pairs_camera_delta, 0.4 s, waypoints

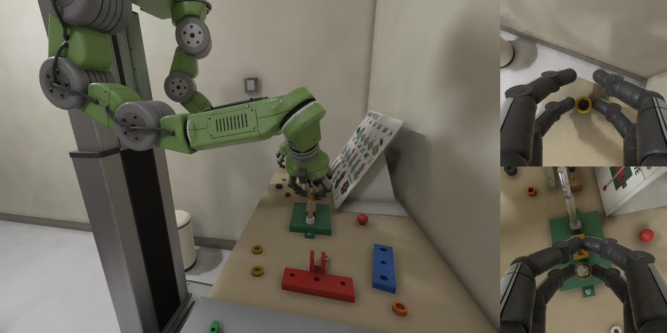R 160 54 602, 30 58 75, 90 8 -43, 0, tips 18 -7 144, 18 5 143, -18 14 146, -18 -15 147. L 176 -18 1120, 0 58 81, 100 -7 6, 16, tips 19 17 146, 18 -16 146, -18 -17 147, -18 17 147. Base. Camera 345, -6 -96 -28

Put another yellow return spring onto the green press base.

R: position x=+2 y=+43 z=+14 rotation rx=-0.1 ry=+0.1 rz=-0.2 thumb thumb_x=+0 thumb_y=+4 thumb_z=-2 index index_x=+0 index_y=-8 index_z=-4 middle middle_x=+0 middle_y=-19 middle_z=-8 ring ring_x=+0 ring_y=+21 ring_z=-10 | L: position x=+0 y=+0 z=+0 grip=-16 thumb thumb_x=+0 thumb_y=-13 thumb_z=-4 index index_x=+0 index_y=+18 index_z=-7 middle middle_x=+0 middle_y=+19 middle_z=-8 ring ring_x=+0 ring_y=-19 ring_z=-8 | base forward=+0 left=+0 turn_left=+0.0
